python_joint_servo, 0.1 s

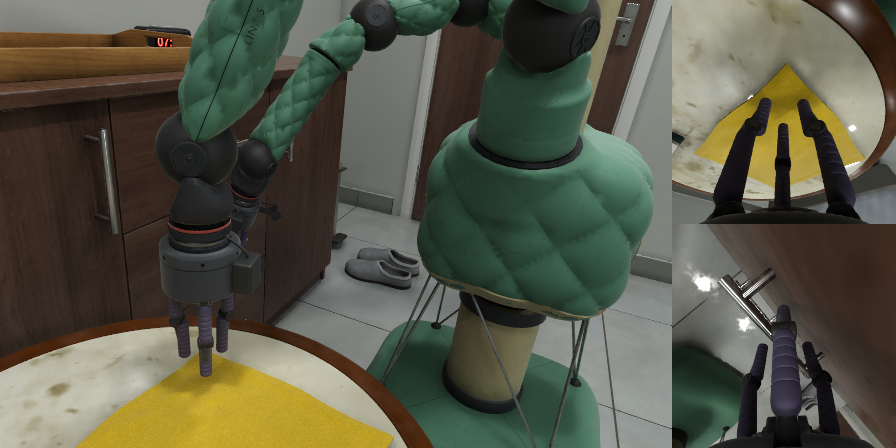R joints -24 83 23 51 -73 28 -1, 596 150 428, 37 0 -93, 93 -1 37, 55. L joints 56 22 34 88 -30 22 135, 304 553 546, 0 0 -100, -27 -96 0, 36. Torso joints 24. Camera 2 898 912, 36 -84 -40, -90 -43 9
right.servo_j([-0.426, 1.453, 0.409, 0.893, -1.277, 0.483, -0.020])
right.gripper.move(0.055)
left.servo_j([0.970, 0.377, 0.586, 1.544, -0.529, 0.387, 2.362])
left.gripper.move(0.036)
torso.move(0.024)

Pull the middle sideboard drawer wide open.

right.servo_j([-0.421, 1.468, 0.411, 0.875, -1.291, 0.478, -0.011])
right.gripper.move(0.018)
